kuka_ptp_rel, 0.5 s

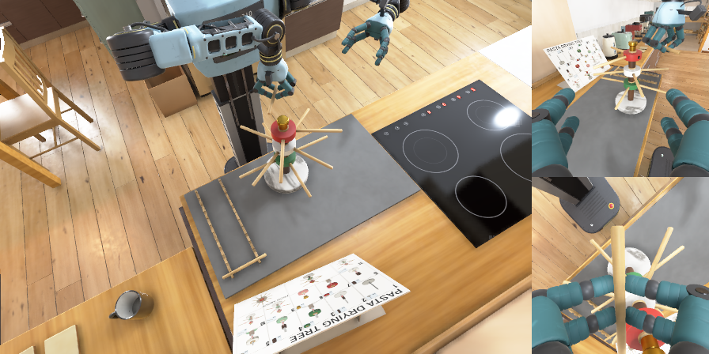R joints 121 16 -99 115 115 -77 45, 316 25 315, 3 2 -100, 64 77 4, 4, tips 19 -11 108, 19 10 108, -19 10 107, -19 -10 107. L joints 112 130 -110 122 -31 73 -171, 320 333 347, 41 -87 -27, -91 -42 -4, 100, tips 19 58 131, 19 -58 131, -19 -58 131, -19 58 131. Torso joints 864. Base. Camera 886 -229 939, -46 14 -88, 44 89 -9

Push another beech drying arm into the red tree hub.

R: PTP_REL {A1 -4.05, A2 -6.18, A3 -2.28, A4 -3.13, A5 -4.07, A6 2.29, A7 -4.24}
R: GRIP(0.5)
R: SET_index({index_x 0.0, index_y 1.0, index_z 0.0})
R: SET_middle({middle_x 0.0, middle_y 1.0, middle_z 0.0})
R: SET_ring({ring_x 0.0, ring_y -1.1, ring_z 0.9})
L: PTP_REL {A1 -0.02, A2 0.06, A3 0.03, A4 0.12, A5 -0.03, A6 -0.05, A7 0.03}
L: GRIP(99.9)
